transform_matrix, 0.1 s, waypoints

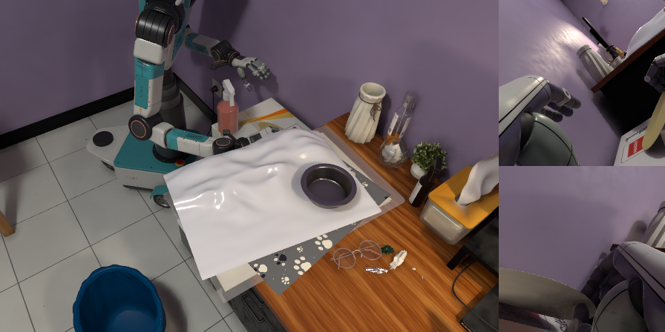R 517 -247 610, 59 50 -63, 63 20 75, 0, tips 17 38 104, 20 52 103, 7 33 76, -8 29 69, -17 30 61. L 398 1 664, 62 -44 -64, -53 37 -77, 93, tips 15 10 122, 21 -103 119, 4 -105 123, -13 -106 119, -28 -102 98. Camera 550 -1257 1579, -9 66 -74, 99 16 3
right matrix: -0.503 0.633 0.589 0.517 0.841 0.202 0.502 -0.247 0.199 0.748 -0.634 0.610; gripper: 0.000; thumb: 0.017 0.038 0.104; index: 0.020 0.052 0.103; middle: 0.007 0.033 0.076; ring: -0.008 0.029 0.069; little: -0.017 0.030 0.061
left matrix: -0.577 -0.527 0.624 0.398 -0.817 0.370 -0.443 0.001 0.002 -0.765 -0.643 0.664; gripper: 0.093; thumb: 0.015 0.010 0.122; index: 0.021 -0.103 0.119; middle: 0.004 -0.105 0.123; ring: -0.013 -0.106 0.119; little: -0.028 -0.102 0.098

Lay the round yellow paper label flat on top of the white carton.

right matrix: -0.502 0.657 0.563 0.516 0.843 0.225 0.489 -0.251 0.194 0.720 -0.666 0.593; thumb: 0.018 0.041 0.102; index: 0.021 0.049 0.100; ring: -0.009 0.029 0.068; little: -0.017 0.031 0.062
left matrix: -0.569 -0.534 0.626 0.399 -0.822 0.366 -0.436 0.001 0.004 -0.763 -0.647 0.664
